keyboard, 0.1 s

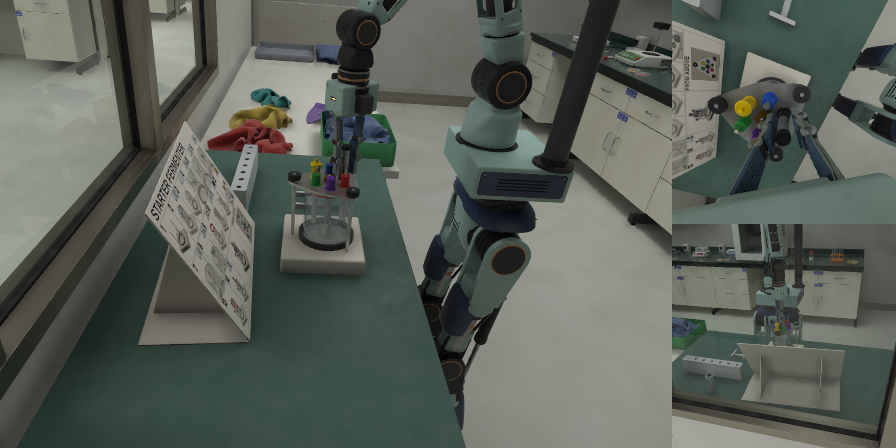R 53 429 1003, 0 100 0, 79 0 61, 26. Base. Camera 642, 4 50 87, 100 -8 0

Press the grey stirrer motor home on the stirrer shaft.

> d1 r12 s1
